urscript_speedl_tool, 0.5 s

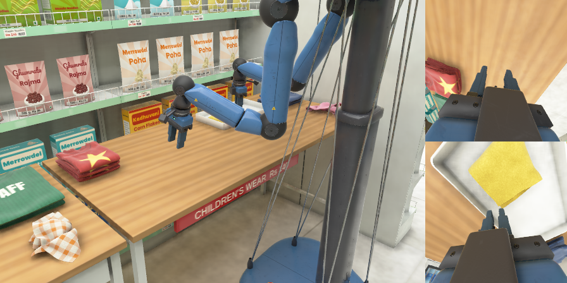R 130 570 1773, -1 100 8, -32 -8 94, 14. L -141 511 1189, -18 97 19, 68 26 -69, 40. Base. Camera 1454, -1 40 92, 100 1 0

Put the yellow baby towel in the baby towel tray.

speedl(in_tool([0.005, 0.012, -0.002, -0.05, -0.08, 0.70]), a=5) # right
rq_move(205) # right
speedl(in_tool([0.000, 0.000, 0.000, 0.00, 0.00, 0.00]), a=5) # left
rq_move(146) # left
set_base([0.000, 0.000, 0.000])
